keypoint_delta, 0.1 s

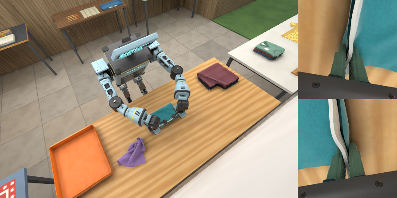R -44 1048 411, -6 99 11, 52 12 -84, 8. L 158 1047 536, -7 99 11, -52 -13 84, 8. Base. Camera 1874, -7 82 56, 100 8 0

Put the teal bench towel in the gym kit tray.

R499491502503501494498500501 L499490501504501495500499503 B500500500
